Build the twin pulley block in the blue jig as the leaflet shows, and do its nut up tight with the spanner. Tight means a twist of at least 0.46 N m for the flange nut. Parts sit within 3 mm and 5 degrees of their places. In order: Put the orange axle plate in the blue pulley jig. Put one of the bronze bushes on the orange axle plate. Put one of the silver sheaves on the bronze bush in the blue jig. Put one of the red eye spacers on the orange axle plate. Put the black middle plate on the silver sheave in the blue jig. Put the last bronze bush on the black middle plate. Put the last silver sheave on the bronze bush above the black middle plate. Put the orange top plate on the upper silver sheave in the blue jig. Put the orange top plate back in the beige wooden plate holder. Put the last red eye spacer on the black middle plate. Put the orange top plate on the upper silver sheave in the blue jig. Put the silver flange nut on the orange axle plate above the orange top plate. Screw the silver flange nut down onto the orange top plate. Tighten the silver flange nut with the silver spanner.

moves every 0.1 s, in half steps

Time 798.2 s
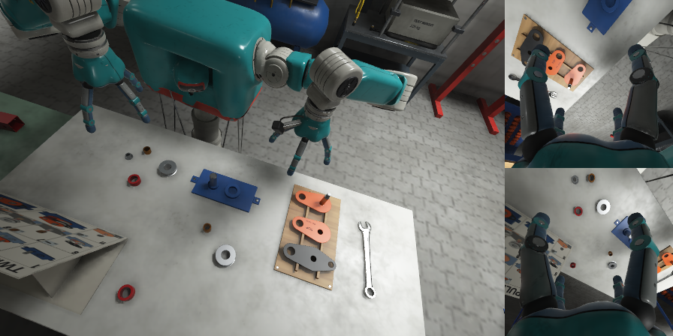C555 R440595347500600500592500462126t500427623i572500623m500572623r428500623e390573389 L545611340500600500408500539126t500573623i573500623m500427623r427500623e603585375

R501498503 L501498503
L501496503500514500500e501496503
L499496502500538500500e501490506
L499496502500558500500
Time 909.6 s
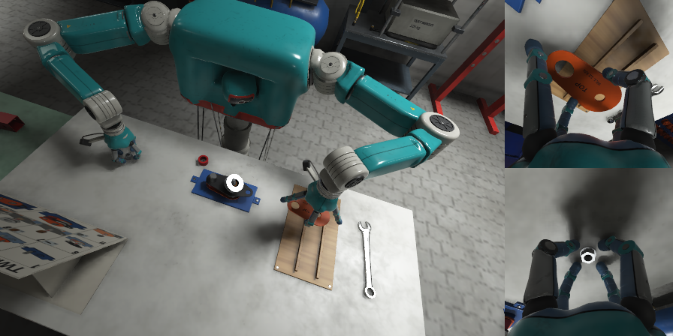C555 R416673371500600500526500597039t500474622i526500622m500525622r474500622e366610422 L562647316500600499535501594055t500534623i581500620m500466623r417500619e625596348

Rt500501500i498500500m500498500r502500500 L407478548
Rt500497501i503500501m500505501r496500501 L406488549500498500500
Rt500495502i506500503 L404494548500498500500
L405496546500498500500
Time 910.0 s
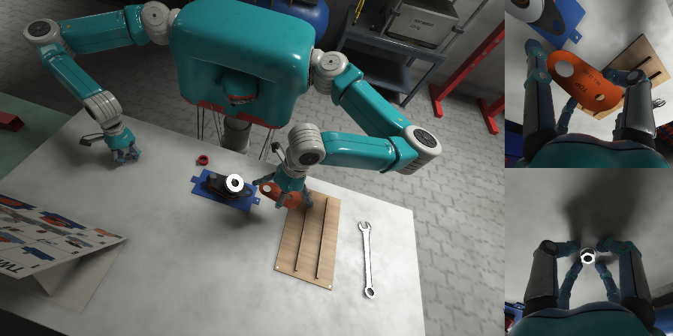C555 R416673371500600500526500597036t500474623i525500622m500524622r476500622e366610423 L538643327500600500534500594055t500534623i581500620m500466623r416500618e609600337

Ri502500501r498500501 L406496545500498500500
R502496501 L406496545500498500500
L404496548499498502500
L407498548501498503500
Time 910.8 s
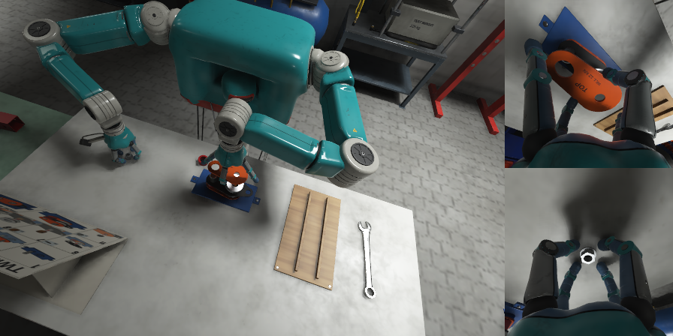C555 R416673371500600500526500597039t500474623i526500623m500526623r474500623e366610422 L503648344500600500531500595055t500534623i581500620m500466623r416500618e573605328

L497516501
hold
L499496502
hold
hold
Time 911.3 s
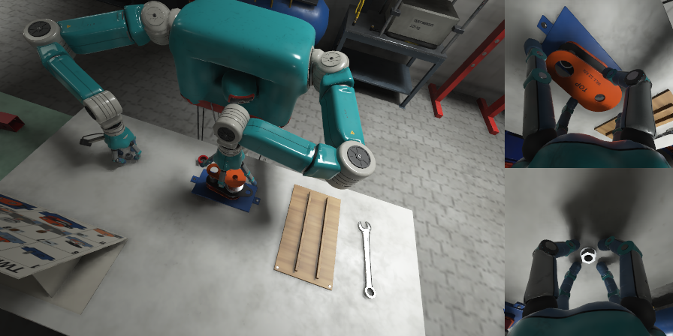C555 R416673371500600500526500597039t500474623i526500623m500526623r474500623e366610422 L502651344499600500531500595055t500534623i581500620m500466623r416500618e572607328

L496502499497498501500
L494510498496498499500
L496514499
L497514501
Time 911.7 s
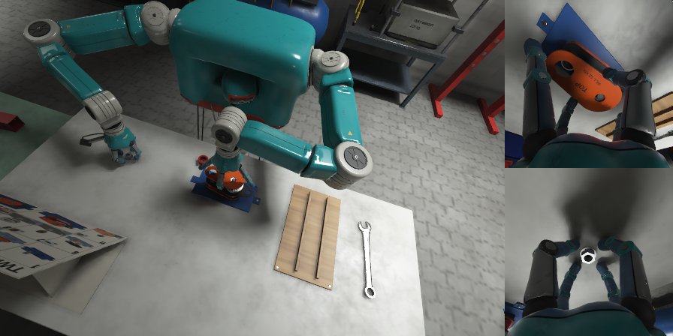C555 R416673371500600500526500597039t500474623i526500623m500526623r474500623e366610422 L501654343500600498531502595055t500534623i582500620m500466623r416500618e571608328

L499514502
L502512501
L502506501
hold
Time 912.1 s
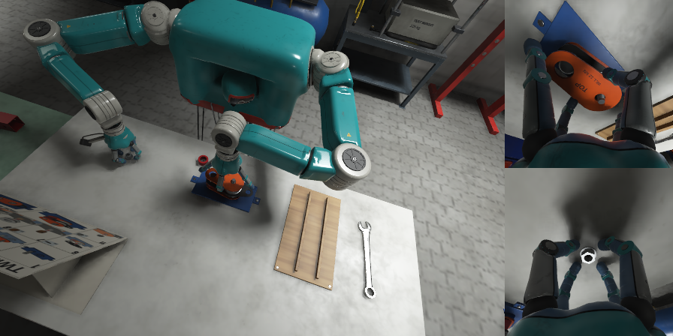C555 R416673371500600500526500597039t500474623i526500623m500526623r474500623e366610422 L501656343500600499531502595055t500534623i582500620m500466623r416500618e571609329

L499496502
hold
hold
hold
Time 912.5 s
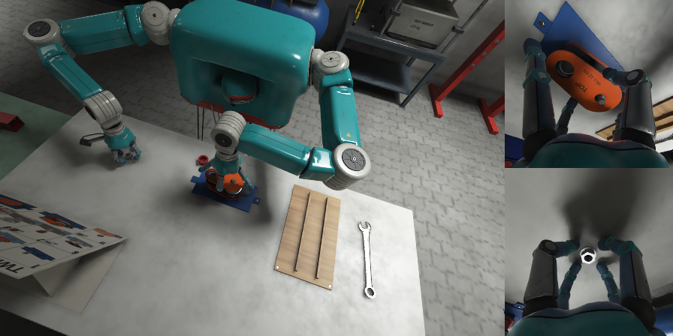C555 R416673371500600500526500597039t500474623i526500623m500526623r474500623e366610422 L501656343500600499531502595055t500534623i582500619m500466623r416500618e571609329

L501496503
L502500504502500504500
L502502504
L502504501501500503500
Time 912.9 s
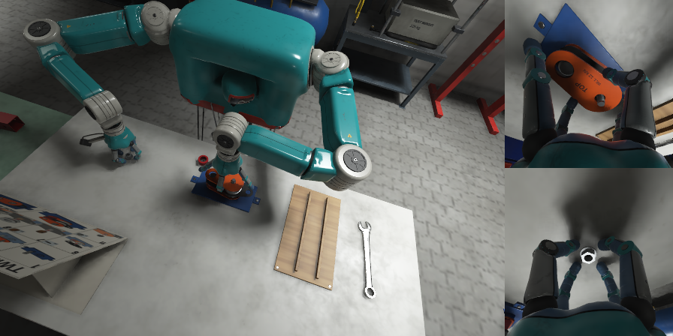C555 R416673371500600500526500597039t500474623i526500623m500526623r474500623e366610422 L501657344498600499531501595055t500534623i582500619m500466623r416500618e572610329

L502504501
L502504501
L502502501
L502502501
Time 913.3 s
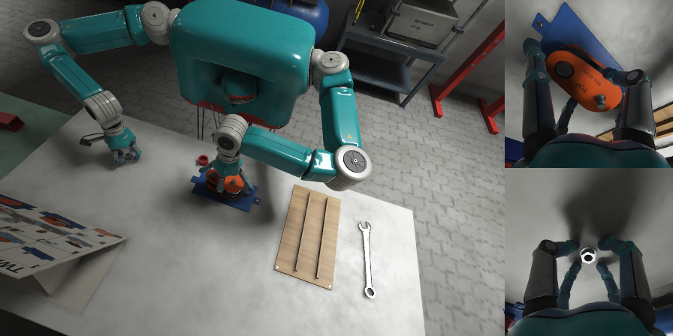C555 R416673371500600500526500597039t500474623i526500623m500526623r474500623e366610422 L501658344497600499531501595055t500534623i582500619m500466623r416500618e573611329

hold
hold
hold
Rt500508500i492500500m500493500r508500500 L499494502t500492498i501500499m500511497
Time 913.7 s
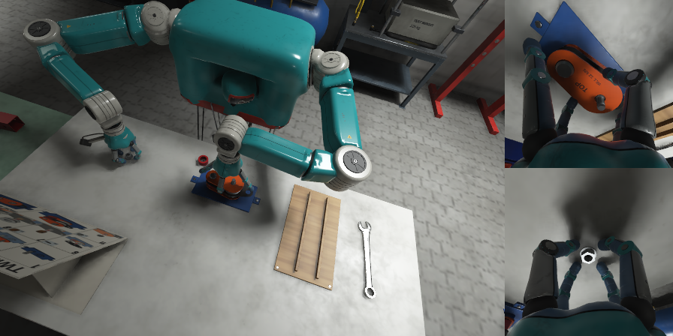C555 R416673371500600500526500597039t500474623i526500623m500526623r474500623e366610422 L501659344497600500531501595055t500534623i582500619m500466623r416500618e573611329

Rt500512500i488500500m500489500r512500500 L499490502t500501500i501500500m500501500
Rt500512500i488500500m500489500r512500500 L501474503t500502500m500499500
Rt500502500i497500499m500498500r503500499 L502456501t500502500i501500499m500497500
Rt500506498i491500496m500491497r510500496 L502446501500490500500t500503500m500496500
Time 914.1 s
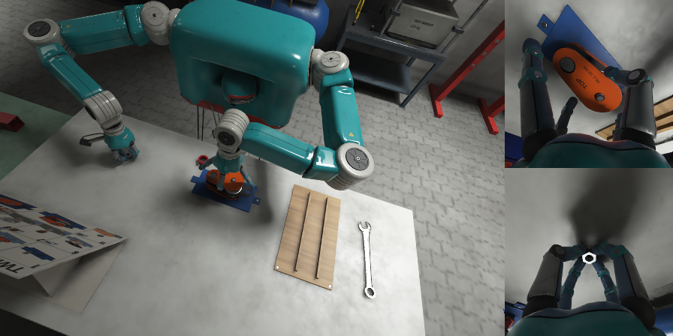C555 R416673371500600500526500597020t500484623i516500623m500517623r484500623e366610422 L501653344497600499530501596060t500537623i582500619m500464623r416500618e573609329

Rt500510495i485500492m500485493r516500492 L503442499500480500500t500507500i504500497m500492500r497500498
Rt500514493i480500490m500481490r520500490 L511448495500472500500t500510500i509500494m500489500r493500494
Rr518500490 L520458492500464500500i511500492
Rt500511494i482500490 L528470490503462499500i510500493r495500496
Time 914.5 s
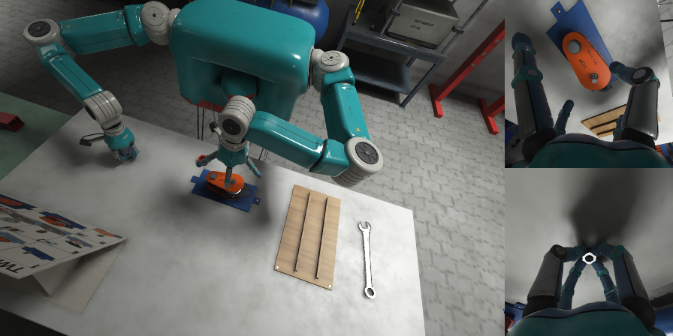C555 R416673371500600500526500597015t500486622i514500622m500515622r486500622e366610422 L504643342497600499506501600079t500546623i590500613m500454623r413500616e575603328

L531480490503464499500t500502500i507500495r491500492e534472499
L534490489500462500500e540466501
L534494489500462500500i502500498e537478503
L534494489500464500500
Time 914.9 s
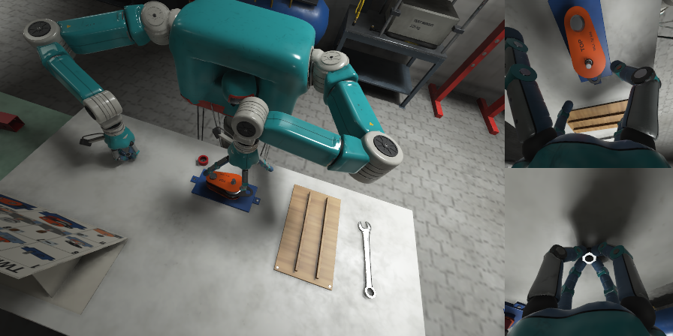C555 R416673371500600500526500597015t500486622i514500622m500515622r486500622e366610422 L512642340498600499478500598082t500547623i595500609m500453623r408500612e583597328

L534496489501464498500r494500495
L531496487503462499500
L530498489502462501500r497500497
L528498490500464500500
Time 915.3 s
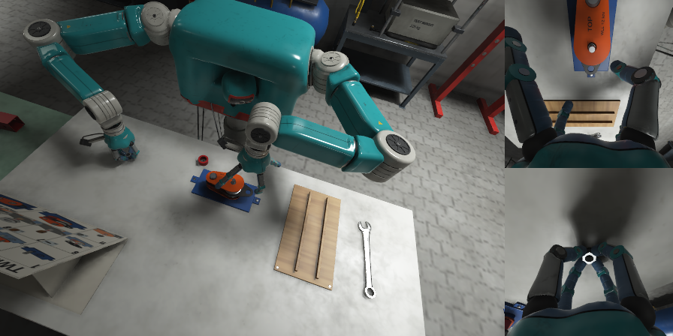C555 R416673371500600500526500597015t500486622i514500622m500515622r486500622e366610422 L518642337498600500451499587082t500547623i596500609m500453623r405500609e590597330

L528496490500464500500r499500499
L528496490500462500500r498500498
L527496492500462500500r498500498
L527496492500464500500r497500497
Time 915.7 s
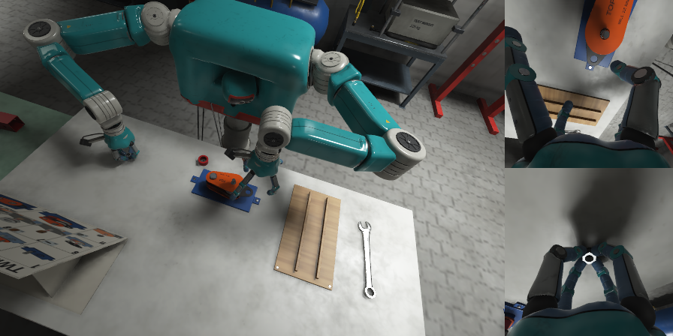C555 R416673371500600500526500597015t500486622i514500622m500515622r486500622e366610422 L524641335498600499428499570082t500547623i596500609m500453623r406500611e597597331

L528496490501464498500
L528496490501462498500
L528496490500462500500
L526498491500464500500
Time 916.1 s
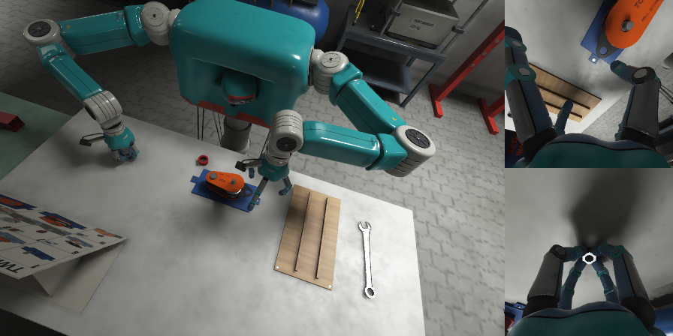C555 R416673371500600500526500597015t500486622i514500622m500515622r486500622e366610422 L530641332498600499412499547082t500547623i596500609m500453623r406500611e603596334

L526498491500464500500
L526496491500462500500
L526496491502462501500
L524496490502464501500
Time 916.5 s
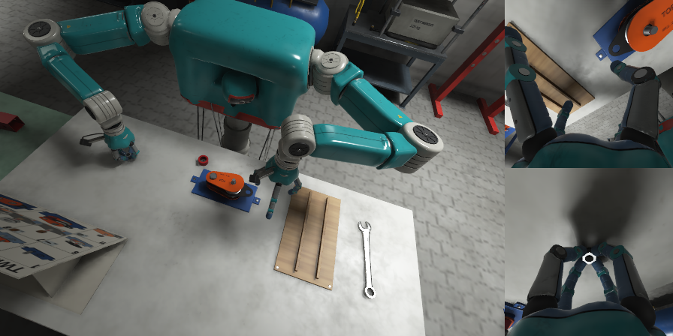C555 R416673371500600500526500597015t500486622i514500622m500515622r486500622e366610422 L536642330498600500402498520082t500547623i596500609m500453623r406500611e608595336

L525498488500464500500
L524498490500462500500
L525496493500462500500
L525496493501464498500
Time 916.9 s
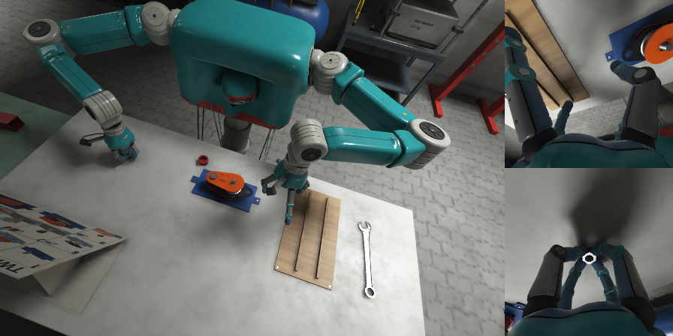C555 R416673371500600500526500597015t500486622i514500622m500515622r486500622e366610422 L541642327498600499400498491082t500547623i596500609m500453623r406500611e613594339

L525496493501464498500
L525496493500462500500
L525494493500462500500
Ri481500489 L523494494500464500500
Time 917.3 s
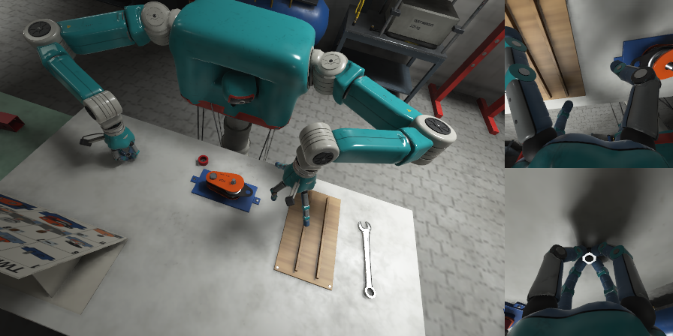C555 R416673371500600500526500597015t500486622i514500622m500515622r486500622e366610422 L547641325499600500407499463082t500547623i596500609m500453623r406500611e617593342

L525496493500464500500
L525498493500464500500e517488514
L525496493500462500500
L523496491500462500500
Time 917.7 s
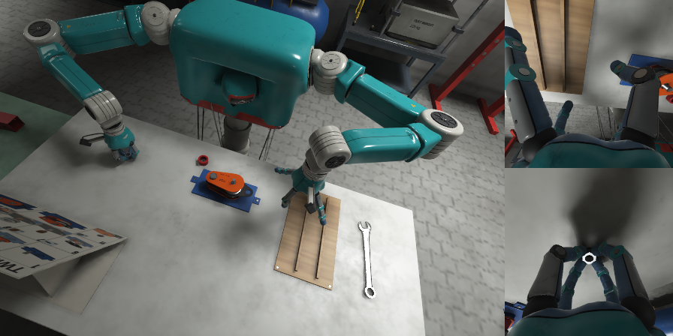C555 R416673371500600500526500597015t500486622i514500622m500515622r486500622e366610422 L552641323499600499421499438082t500547623i596500609m500453623r406500611e622591345

L523498491500464500500
L523496491500464500500
L523496491500462500500
L523496491500462500500
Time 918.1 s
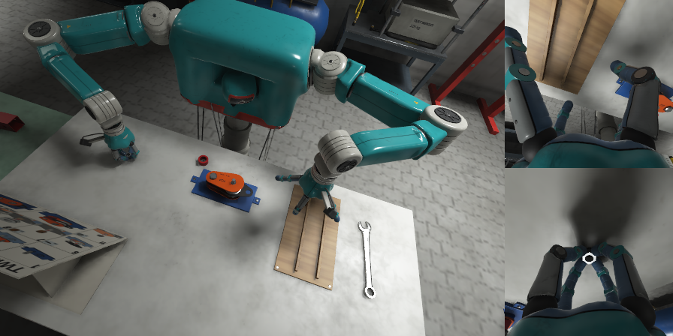C555 R416673371500600500526500597015t500486622i514500622m500515622r486500622e366610422 L557641321499600499442499418082t500547623i596500609m500453623r406500611e625590348

L526496491500464500500
L526496491500464500500
L525496493500462500500
L525496493500462500500
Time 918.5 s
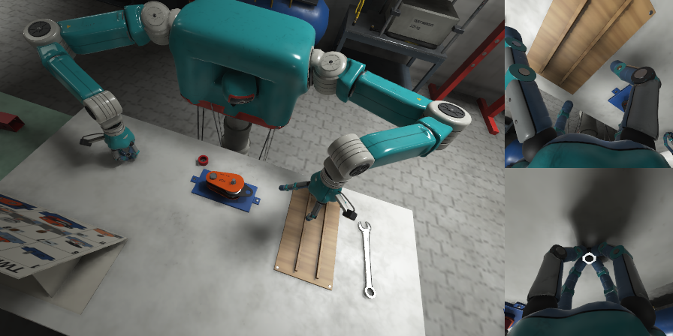C555 R416673371500600500526500597015t500486622i514500622m500515622r486500622e366610422 L563641319499600499468499405082t500547623i596500609m500453623r406500611e628589351

L525498493500464500500
L523498491502464501500
L523496491503462499500
L523496491501462498500
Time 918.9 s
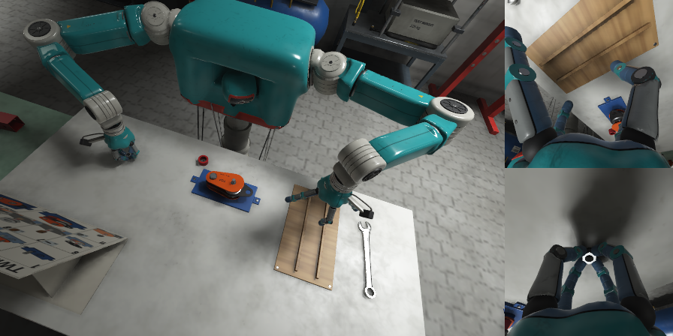C555 R416673371500600500526500597015t500486622i514500622m500515622r486500622e366610422 L568641317499600500496500400082t500547623i596500609m500453623r406500611e630588354

L523496491498464499500
L525498493500464500500
L525498493500462500500
L526498491500462500500
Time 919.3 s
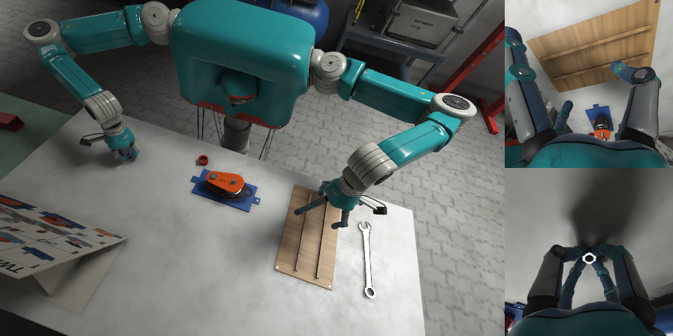C555 R416673371500600500526500597015t500486622i514500622m500515622r486500622e366610422 L572642315499600500521500402082t500547623i596500609m500453623r406500611e633587357

L526496491500464500500
L526496491500464500500
L523496491500466500500
L515496496500478500500
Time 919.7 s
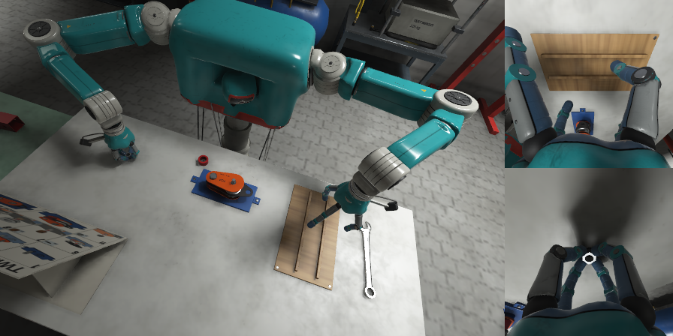C555 R416673371500600500526500597015t500486622i514500622m500515622r486500622e366610422 L578642313499600500548500413082t500547623i596500609m500453623r406500611e634586359

hold
hold
Ri481500488m501484491
L502496501500498500500
L509494497500484500500
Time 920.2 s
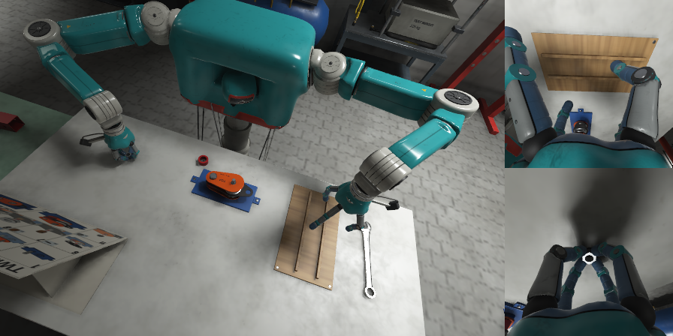C555 R416673371500600500526500597015t500486622i514500622m500515622r486500622e366610422 L579641313499600500550500414082t500547623i596500609m500453623r406500611e635586359

L520494492500470500500
L526496491500464500500
L527496489500464500500
L526496491500462500500
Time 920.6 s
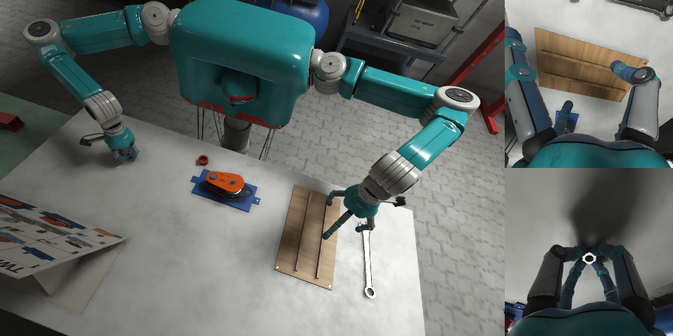C555 R416673371500600500526500597015t500486622i514500622m500515622r486500622e366610422 L584641311499600500570500429082t500547623i596500609m500453623r406500611e636585361

L526498491500462500500
L527498489500462500500
L526498491500464500500
L526496491501464498500
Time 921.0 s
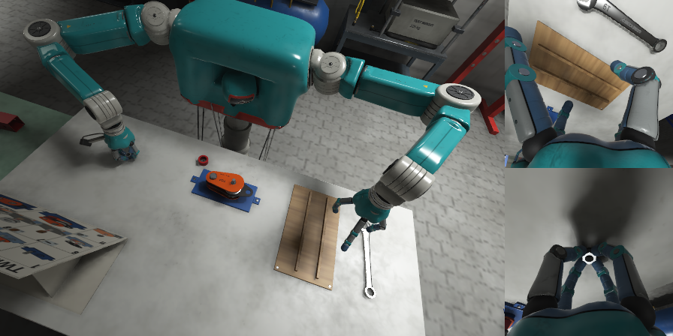C555 R416673371500600500526500597015t500486622i514500622m500515622r486500622e366610422 L589641308499600500588501452082t500547623i596500609m500453623r406500611e637584363

L528496490501462498500
L531496490500462500500
L530498492500464500500
L528496490500464500500
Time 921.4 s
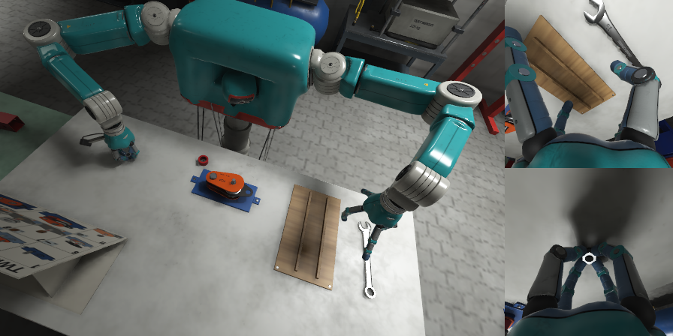C555 R416673371500600500526500597015t500486622i514500622m500515622r486500622e366610422 L595641306500600501597501476082t500547623i596500609m500453623r406500611e638583365

L530496489498464499500
L531496490498462499500
L531496490500462500500
L534496489500464500500
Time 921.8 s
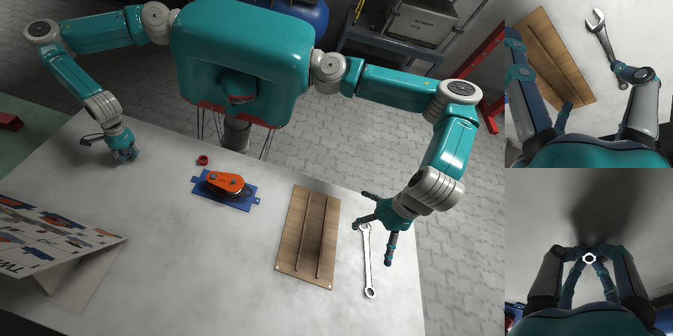C555 R416673371500600500526500597015t500486622i514500622m500515622r486500622e366610422 L602641304500600500600500507082t500547623i596500609m500453623r406500611e639583366

L535500488500464500500
L535504488500462500500
L532510488500462500500
L528520490500464500500
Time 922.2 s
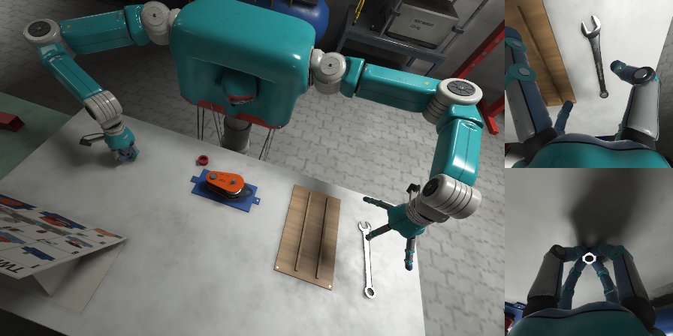C555 R416673371500600500526500597015t500486622i514500622m500515622r486500622e366610422 L610643301500600500594500535082t500547623i596500609m500453623r406500611e639583367

L522530493500466500500
L512534496498476499500
L503530499498484499500
L499516502
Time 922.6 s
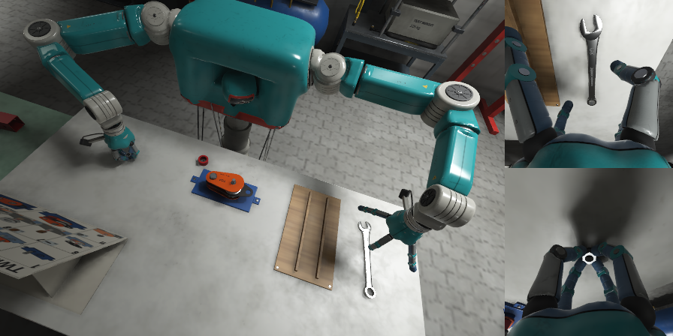C555 R416673371500600500526500597015t500486622i514500622m500515622r486500622e366610422 L613650300500600500585500553082t500547623i596500609m500453623r406500611e639586366

hold
hold
R499472502
R500444500500498500500
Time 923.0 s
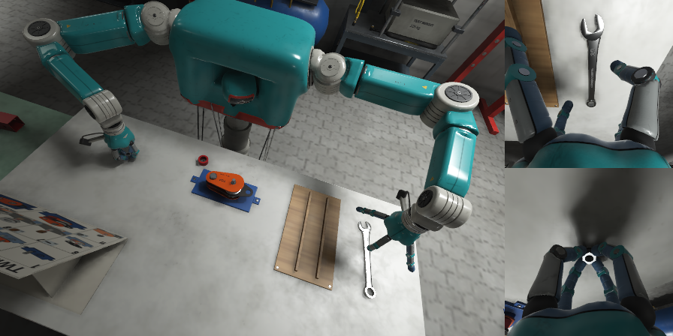C555 R416671371500600500526500597015t500486622i514500622m500515622r486500622e366609423 L613651300500600500584500554082t500547623i596500609m500453623r406500611e639586366

R509418497500490500500
R521404495500482500500
R541404489500478500500
R562414484500474500500e523468438
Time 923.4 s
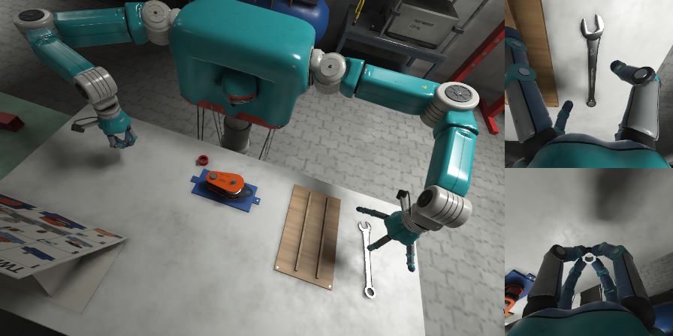C555 R419655370500600499516501599015t500486622i514500622m500515622r486500622e367600418 L613651300500600500584500554082t500547623i596500609m500453623r406500611e639586366

R582438476502470501500e539480415 Le498496499
R596460469502470501500
R603480466500468500500t500510495i480500488m501485492r519501489
R605492468500466500500
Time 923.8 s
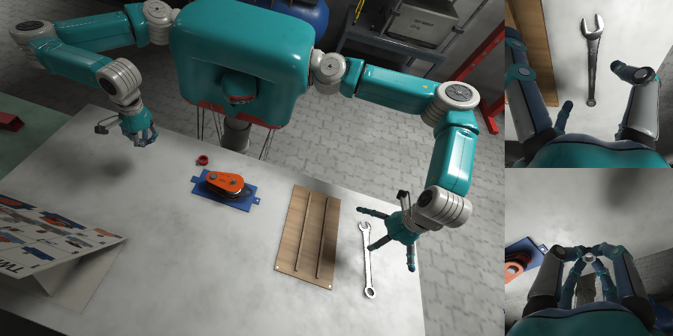C555 R440643364500600500491500600015t500486622i514500622m500515622r486500622e378598398 L613651300500600500584500554082t500547623i596500609m500453623r406500611e639585366

R605494468500466500500
R605496468498466499500
R603496466498466499500
R600496467498466499500
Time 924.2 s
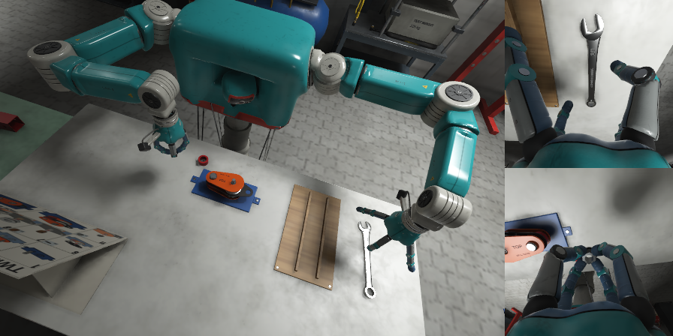C555 R463643356500600500465500594015t500486622i514500622m500515622r486500622e397599381 L613651300500600500584500554082t500547623i596500609m500453623r406500611e639585366

R601498465498466499500
R601498465500466500500
R602496468500470500500
R601494470498472499500
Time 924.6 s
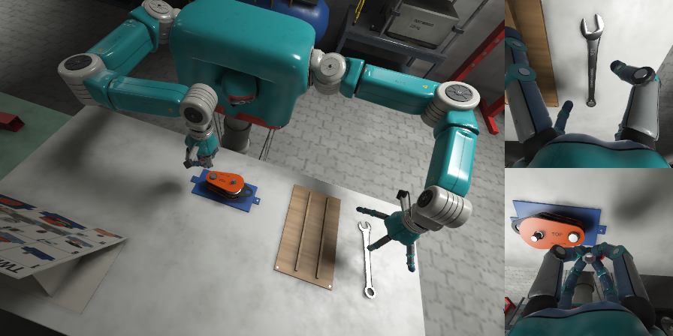C555 R486643348499600501443499582015t500486622i514500622m500515622r486500622e419599371 L613651300500600500584500554082t500547623i596500609m500453623r406500611e639585366

R601496470498474499500
R594502472498478499500
R563520483498484499500
R530534492498490499500
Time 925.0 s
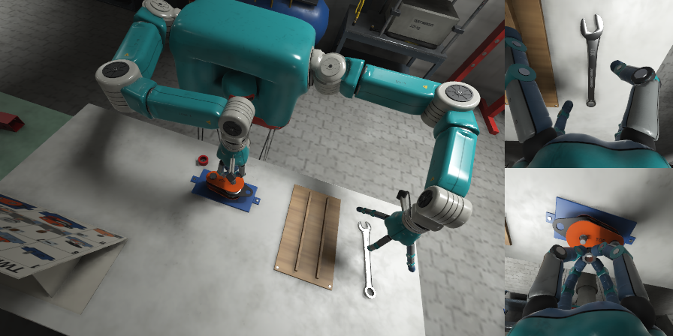C555 R504644343500600500431500572015t500486622i514500622m500515622r486500622e438598368 L613651300500600500584500554082t500547623i596500609m500453623r406500611e639585366

R509526497 L499496502
hold
hold
R500496500
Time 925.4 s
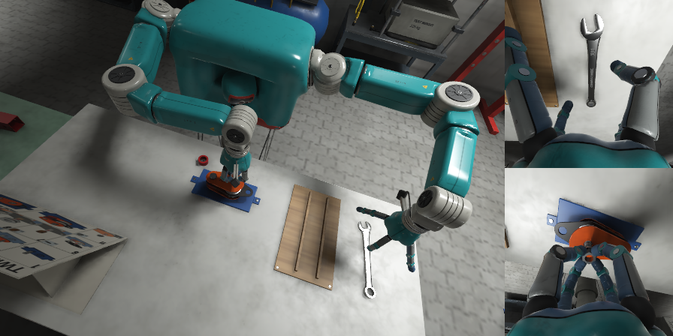C555 R506649342500600500429500570015t500486622i514500622m500515622r486500622e439600368 L613651300500600500584500554082t500547623i596500609m500453623r406500611e639585366

hold
hold
hold
R502500501
R502504497
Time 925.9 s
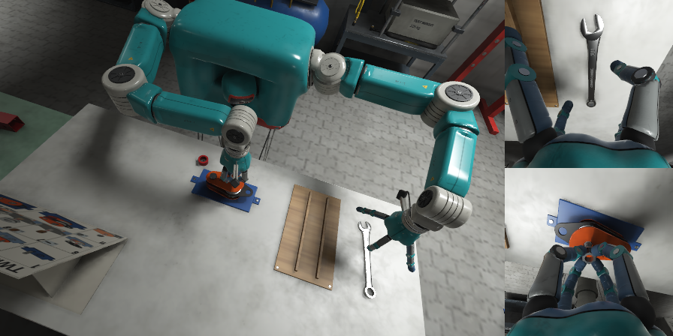C555 R506650342500600500429500570015t500486622i514500622m500515622r486500622e439600368 L613651300500600500584500554082t500547623i596500609m500453623r406500611e639585366

R502508497
R503508499
R502508504
R501508503
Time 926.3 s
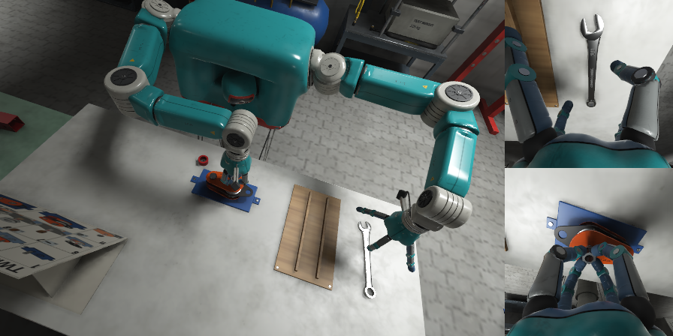C555 R507652341500600499429500570015t500486622i514500622m500515622r486500622e440602368 L613651300500600500584500554082t500547623i596500609m500453623r406500611e639585366

R501508503
R501512503
hold
R501514503
hold
Rt500512493i482500490m500483491r518500490
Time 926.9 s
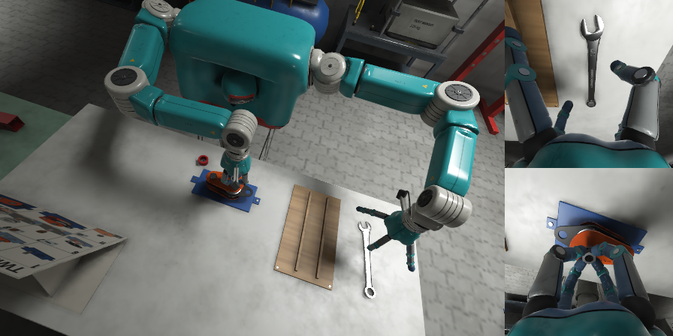C555 R507652341500600499429501570015t500486622i514500622m500515622r486500622e440602368 L613651300500600500584500554082t500547623i596500609m500453623r406500611e639585366

hold
hold
R499504502 L481476506500526500500
R499496502 L461458514500554500500
R499484502 L443460524500570500500
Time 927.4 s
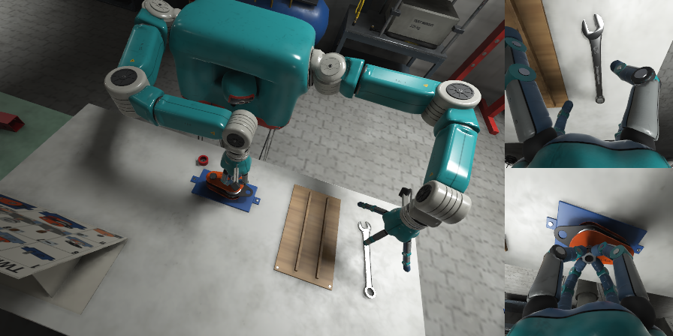C555 R507652341500600500429500570015t500486622i514500622m500515622r486500622e440602368 L609647301500600500593500536082t500547623i596500609m500453623r406500611e639584366

R499472502e498480499 L434470530500580500500
R498458503500502500500e496472499 L431478530500586500500
R488452504500506500500 L433486527500586500500
R450462509500510500500 L436490526502586501500
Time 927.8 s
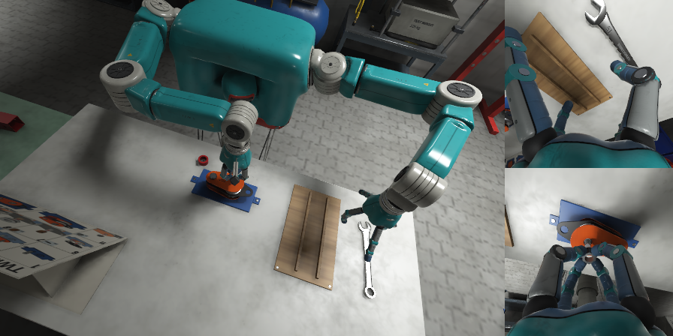C555 R505644342500600500430500572015t500486622i514500622m500515622r486500622e439597368 L594643307500600500596500473082t500547623i596500609m500453623r406500611e638584364

R411478517500514500500 L437490527502586501500
R394488520500516500500 L440490527500584500500
R399494520500518500500 L441494525500584500500
R404496519502520501500 L445494523500586500500
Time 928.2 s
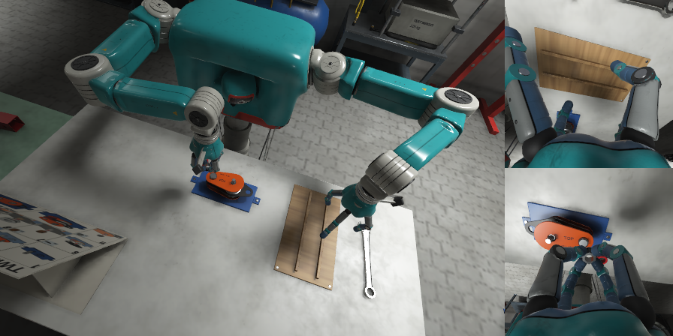C555 R484642345500600499439501579015t500486622i514500622m500515622r486500622e418598371 L580642312500600500560500420082t500547623i596500609m500453623r406500611e635586360

R403498518502520501500 L448496523500586500500
R398498517500518500500 L447496524500584500500
R397498519500518500500e413496549 L447496524500586500500e477504474
R399502520502518501500 L448496523500586500500e475504473
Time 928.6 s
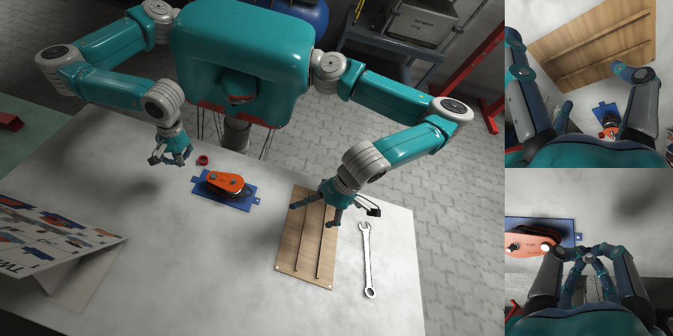C555 R462642348500600499451501587015t500486622i514500622m500515622r486500622e398598380 L568641317501600500498500400082t500547623i596500609m500453623r406500611e631588354

R404512519502516501500 L448496523500584500500
R414532516500512500500 L448498523500586500500
R428552513500510500500 L449496521500586500500
R450572512 L449496521500586500500
